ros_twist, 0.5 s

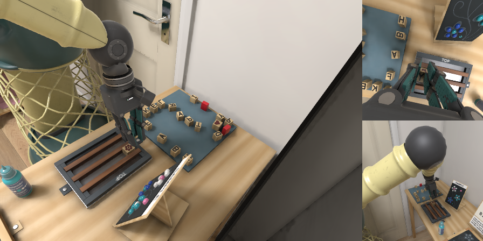R 711 -132 94, 21 -3 -98, -14 -99 -1, 17. Camera 1002 -379 536, -37 60 -71, 79 61 10

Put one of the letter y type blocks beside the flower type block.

twist: {linear: {x: -0.001, y: -0.094, z: -0.031}, angular: {x: 0.02, y: 0.14, z: 0.09}}
gripper: {position: 0.009}
